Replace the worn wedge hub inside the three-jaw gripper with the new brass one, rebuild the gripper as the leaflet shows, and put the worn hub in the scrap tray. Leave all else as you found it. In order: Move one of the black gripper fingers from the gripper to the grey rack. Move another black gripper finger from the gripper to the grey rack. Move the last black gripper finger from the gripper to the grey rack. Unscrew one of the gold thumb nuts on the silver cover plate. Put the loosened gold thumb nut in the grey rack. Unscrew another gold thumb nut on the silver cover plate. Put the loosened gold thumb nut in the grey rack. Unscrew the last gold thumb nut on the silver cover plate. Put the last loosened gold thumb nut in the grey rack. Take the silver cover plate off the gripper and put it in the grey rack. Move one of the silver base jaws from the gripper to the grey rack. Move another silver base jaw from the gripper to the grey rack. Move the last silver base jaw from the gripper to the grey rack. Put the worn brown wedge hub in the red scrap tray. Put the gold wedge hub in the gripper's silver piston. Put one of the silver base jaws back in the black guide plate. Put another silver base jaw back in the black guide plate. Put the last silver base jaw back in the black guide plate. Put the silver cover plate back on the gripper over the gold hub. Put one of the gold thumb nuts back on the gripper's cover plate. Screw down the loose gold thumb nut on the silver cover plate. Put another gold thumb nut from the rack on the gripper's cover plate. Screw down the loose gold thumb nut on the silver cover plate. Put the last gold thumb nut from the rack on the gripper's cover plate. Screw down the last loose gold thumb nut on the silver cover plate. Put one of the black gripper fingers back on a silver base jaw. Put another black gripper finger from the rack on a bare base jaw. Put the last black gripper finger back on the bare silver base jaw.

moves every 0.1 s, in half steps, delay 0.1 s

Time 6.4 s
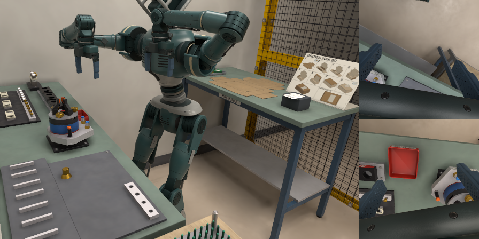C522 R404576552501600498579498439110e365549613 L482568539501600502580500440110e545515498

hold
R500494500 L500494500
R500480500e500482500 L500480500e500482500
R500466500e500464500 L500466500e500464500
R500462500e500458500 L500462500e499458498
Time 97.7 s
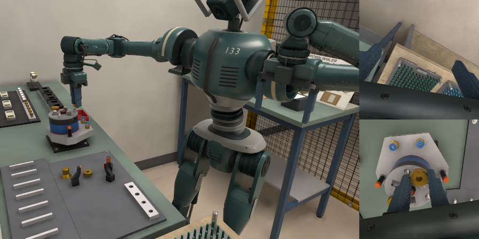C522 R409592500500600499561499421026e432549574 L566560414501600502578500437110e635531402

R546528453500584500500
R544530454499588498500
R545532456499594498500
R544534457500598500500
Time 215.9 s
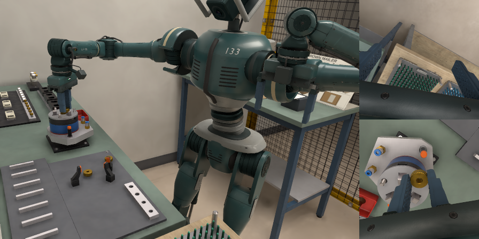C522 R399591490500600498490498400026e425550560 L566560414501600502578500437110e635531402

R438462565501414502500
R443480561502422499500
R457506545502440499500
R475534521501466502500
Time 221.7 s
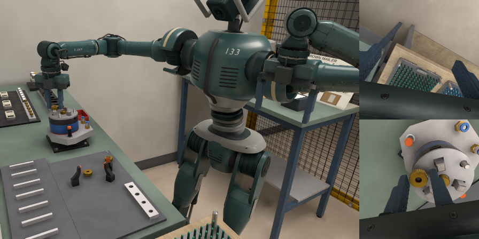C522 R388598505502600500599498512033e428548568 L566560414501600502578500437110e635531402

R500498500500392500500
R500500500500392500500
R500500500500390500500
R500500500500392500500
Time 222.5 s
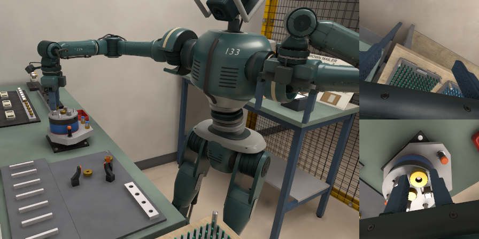C522 R387598508500600501480499598033e429548568 L566560414501600502578500437110e635531402

R500500500500392500500
R500500500500390500500
R500500500500390500500e501494502
R500500500500392500500
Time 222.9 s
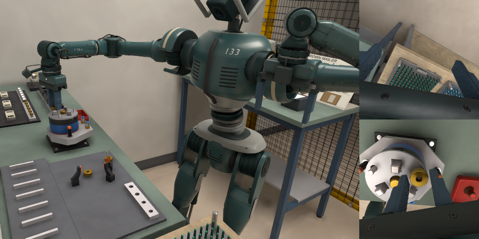C522 R386598508499600501414499551033e429549568 L566560414501600502578500437110e635531402

R500500500500394500500
R500502500500392500500
R500500500500392500500
R500500500500392500500
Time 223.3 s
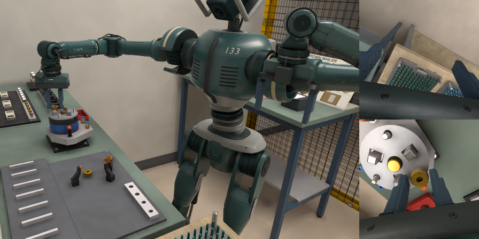C522 R384598507498600500404498472033e429548568 L566560414501600502578500437110e635531402

R500500500500390500500
R500500500500392500500
R500500500500392500500
R500500500500392500500
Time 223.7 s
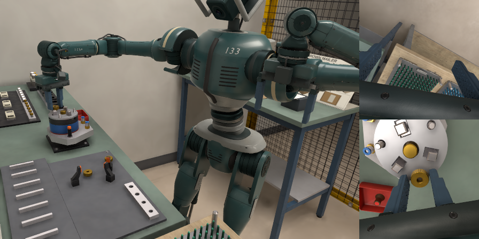C522 R384598506499600499456498410033e429548568 L566560414501600502578500437110e635531402

R500500500500392500500
R500500500500390500500
R498500501500398500500
R498500501500438500500
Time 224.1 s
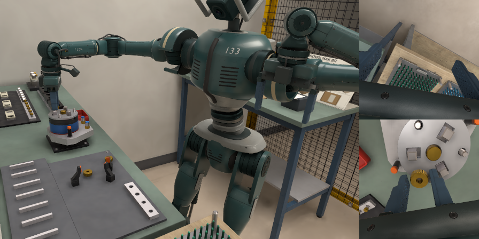C522 R385598505500600498536498407033e429548568 L566560414501600502578500437110e635531402

R500500500500478500500
hold
hold
R500500500500518500468e497492499
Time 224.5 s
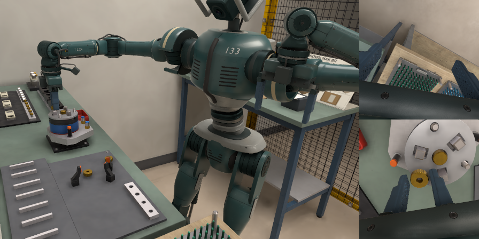C522 R386598505500600498552498415033e429548568 L566560414501600502578500437110e635531402

R499500498500538500500
R499498498500566500500
R500500500500594500500
R500500500500606500500
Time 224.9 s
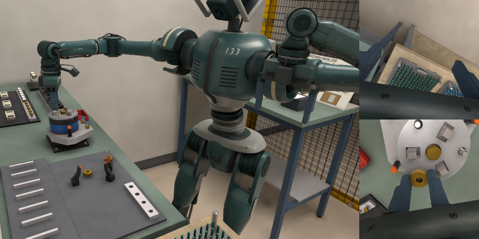C522 R385598505500600498526498403026e429548568 L566560414501600502578500437110e635531402

R500500500500608500500
R500500500500608500500
R500500500500610500500
R500500500500610500500
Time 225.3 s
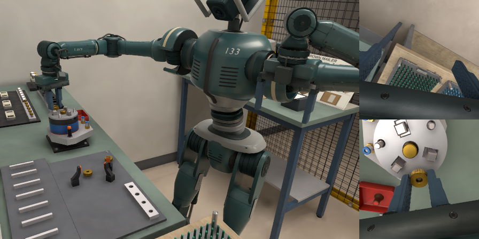C522 R384598506498600499439498421026e429548568 L566560414501600502578500437110e635531402

R500500500500608500500
R500500500500608500500
R500500500500608500500
R500500500500610500500
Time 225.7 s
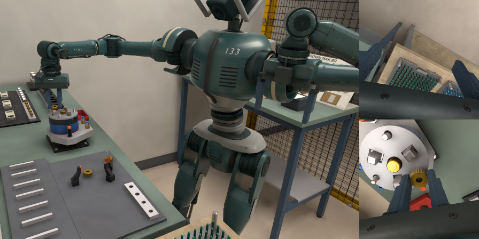C522 R384598507498600501400498491026e428548568 L566560414501600502578500437110e635531402

R500500500500610500500
R500500500500608500500e498492501
R500500500500608500500
R500500500500608500500
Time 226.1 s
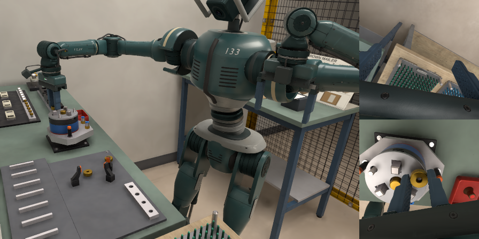C522 R386598508499600502426498568026e428548568 L566560414501600502578500437110e635531402

R500500500500608500500
R500500500500610500500
R500500500500608500500
R500500500500608500500
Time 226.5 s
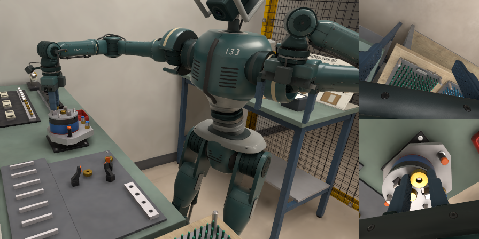C522 R387598508501600502500498600026e428548568 L566560414501600502578500437110e635531402

R500500500500608500500
R500502500500610500500
R500502500500610500500
R500502500500608500500
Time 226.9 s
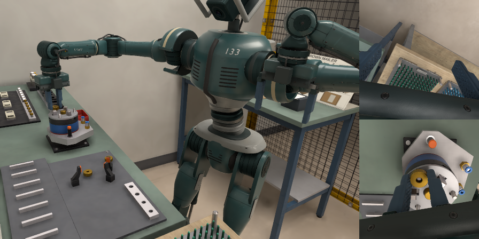C522 R388598506502600501574498568026e429548568 L566560414501600502578500437110e635531402

R500500500500608500500
R500500500500608500500
R500500500500600500500
R500500500500564500500
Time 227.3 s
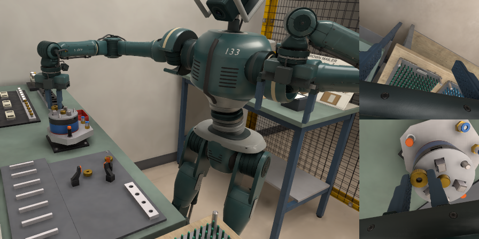C522 R387598505502600499600498493026e429549568 L566560414501600502578500437110e635531402

hold
hold
R500500500500500500500
R500500500500498500514
R500500500500484500507
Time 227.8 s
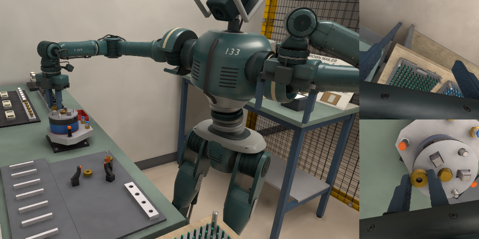C522 R387598505501600499597498474026e429549568 L566560414501600502578500437110e635531402

R499502498500466500500
R499502498500434500500
R500500500500406500500e501494502
R500498500500394500500
